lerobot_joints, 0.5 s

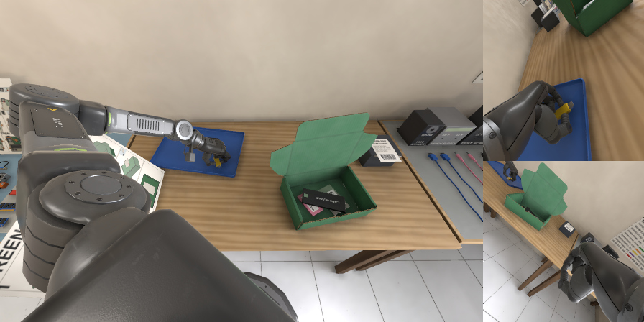R joints 68 92 -78 94 136 -51 -68, 401 -441 982, 13 16 -98, 63 75 21, 0, tips 16 41 106, 19 50 107, 7 45 63, -10 43 56, -22 41 51. L joints 52 85 -89 97 115 -21 -49, 367 431 796, 0 0 -100, -82 57 0, 7, tips 18 -31 106, 18 -61 108, 6 -45 63, -10 -42 56, -22 -42 51. Torso joints 328. Base. Head 39 50. Camera 58 48 1414, 48 40 -78, 63 -78 -1
{"right_j1.pos": 67.9, "right_j2.pos": 92.1, "right_j3.pos": -77.8, "right_j4.pos": 94.3, "right_j5.pos": 135.6, "right_j6.pos": -51.4, "right_j7.pos": -68.4, "right_grip.pos": 0, "right_thumb_x.pos": 16.1, "right_thumb_y.pos": 40.8, "right_thumb_z.pos": 106.0, "right_index_x.pos": 19.4, "right_index_y.pos": 50.1, "right_index_z.pos": 107.3, "right_middle_x.pos": 6.7, "right_middle_y.pos": 44.8, "right_middle_z.pos": 62.7, "right_ring_x.pos": -10.0, "right_ring_y.pos": 42.7, "right_ring_z.pos": 55.9, "right_little_x.pos": -22.0, "right_little_y.pos": 41.4, "right_little_z.pos": 50.5, "left_j1.pos": 51.6, "left_j2.pos": 84.6, "left_j3.pos": -88.8, "left_j4.pos": 96.8, "left_j5.pos": 115.1, "left_j6.pos": -20.7, "left_j7.pos": -48.7, "left_grip.pos": 7, "left_thumb_x.pos": 18.0, "left_thumb_y.pos": -31.3, "left_thumb_z.pos": 106.4, "left_index_x.pos": 18.3, "left_index_y.pos": -61.1, "left_index_z.pos": 108.1, "left_middle_x.pos": 6.2, "left_middle_y.pos": -45.3, "left_middle_z.pos": 62.5, "left_ring_x.pos": -10.4, "left_ring_y.pos": -42.2, "left_ring_z.pos": 56.2, "left_little_x.pos": -22.0, "left_little_y.pos": -41.9, "left_little_z.pos": 51.0, "t1.pos": 328.0, "forward.pos": 0.0, "left.pos": 0.0, "turn_left.pos": 0.0, "pan.pos": 39.2, "tilt.pos": 50.5}

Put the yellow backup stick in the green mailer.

{"right_j1.pos": 67.8, "right_j2.pos": 92.1, "right_j3.pos": -77.8, "right_j4.pos": 94.2, "right_j5.pos": 135.6, "right_j6.pos": -51.4, "right_j7.pos": -68.5, "right_grip.pos": 0, "right_thumb_x.pos": 20.2, "right_thumb_y.pos": 57.9, "right_thumb_z.pos": 94.3, "right_index_x.pos": 23.4, "right_index_y.pos": 33.8, "right_index_z.pos": 95.6, "right_middle_x.pos": 6.6, "right_middle_y.pos": 44.8, "right_middle_z.pos": 62.4, "right_ring_x.pos": -10.1, "right_ring_y.pos": 42.8, "right_ring_z.pos": 55.8, "right_little_x.pos": -21.7, "right_little_y.pos": 41.4, "right_little_z.pos": 50.5, "left_j1.pos": 56.7, "left_j2.pos": 91.3, "left_j3.pos": -83.3, "left_j4.pos": 104.3, "left_j5.pos": 108.1, "left_j6.pos": -30.1, "left_j7.pos": -38.0, "left_grip.pos": 0, "left_thumb_x.pos": 18.3, "left_thumb_y.pos": -33.3, "left_thumb_z.pos": 104.1, "left_index_x.pos": 19.2, "left_index_y.pos": -55.3, "left_index_z.pos": 105.6, "left_middle_x.pos": 6.3, "left_middle_y.pos": -44.5, "left_middle_z.pos": 63.1, "left_ring_x.pos": -10.6, "left_ring_y.pos": -42.4, "left_ring_z.pos": 56.1, "left_little_x.pos": -21.6, "left_little_y.pos": -41.9, "left_little_z.pos": 50.9, "t1.pos": 328.1, "forward.pos": 0.0, "left.pos": -0.2, "turn_left.pos": 0.0, "pan.pos": 39.2, "tilt.pos": 50.5}
